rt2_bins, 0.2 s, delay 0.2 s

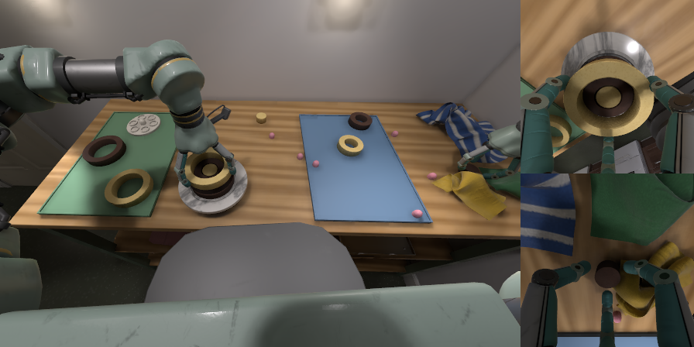R 429 -701 35, 0 0 -100, -82 58 0, 55, tips 0 -36 146, 31 18 147, -31 18 147. L 414 118 116, -1 0 -100, -25 -97 0, 118, tips 0 69 148, 59 -31 148, -58 -30 148. Base. Camera 98 -6 509, 58 -3 -81, -5 -100 0

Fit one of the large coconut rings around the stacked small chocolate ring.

0 128 129 126 128 128 128 155 128 128 128 128 128 128 128 128 128 127 128 125 128 128 128 71 128 128 128 128 128 128 128 128 128 128 128 128
